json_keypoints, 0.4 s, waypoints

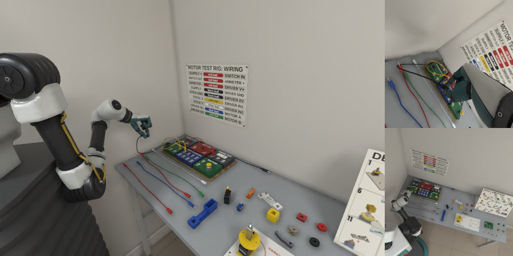R 385 -349 198, 0 -30 -95, 84 -51 17, 0, tips 15 36 125, 16 57 126, 7 44 67, -10 42 60, -21 40 55. Base. Camera -459 -511 580, 91 -7 -41, -11 -99 -7
{"arm": {"points": [384.4, -312.6, 312.6, 376.2, -344.0, 196.6, 393.1, -354.2, 200.0], "thumb": [15.1, 35.9, 125.1], "index": [16.0, 57.0, 125.9], "middle": [6.7, 44.1, 67.0], "ring": [-10.1, 41.5, 60.1], "little": [-21.1, 39.9, 54.5]}, "base": [0.0, 0.0, 0.000]}

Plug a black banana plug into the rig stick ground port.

{"arm": {"points": [385.4, -318.8, 390.0, 383.4, -356.8, 275.8, 399.4, -367.6, 280.8], "thumb": [15.8, 42.2, 123.5], "index": [16.9, 50.7, 124.0], "middle": [6.7, 44.2, 66.6], "ring": [-10.3, 41.7, 60.1], "little": [-20.6, 39.8, 54.6]}, "base": [0.3, -0.1, 0.001]}
